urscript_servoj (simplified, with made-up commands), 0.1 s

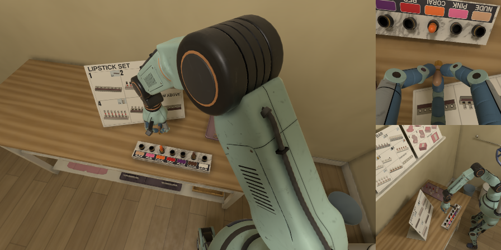R joints -34 38 93 -5 45 -14, 442 308 130, 0 0 -100, 62 78 0, 9, tips 0 -13 146, 10 6 146, -10 6 146. Torso joints 305. Base. Head -3 56. Camera 41 207 746, 56 -3 -83, -5 -100 0
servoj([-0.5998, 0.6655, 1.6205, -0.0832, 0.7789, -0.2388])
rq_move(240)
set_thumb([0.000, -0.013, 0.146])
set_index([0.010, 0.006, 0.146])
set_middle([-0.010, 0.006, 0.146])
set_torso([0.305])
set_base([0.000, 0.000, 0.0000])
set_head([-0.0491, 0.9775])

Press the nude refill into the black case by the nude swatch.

servoj([-0.6750, 0.6958, 1.5678, -0.0887, 0.8064, -0.1179])
rq_move(255)
set_thumb([0.000, 0.001, 0.138])
set_index([-0.007, -0.005, 0.134])
set_middle([0.007, -0.006, 0.134])
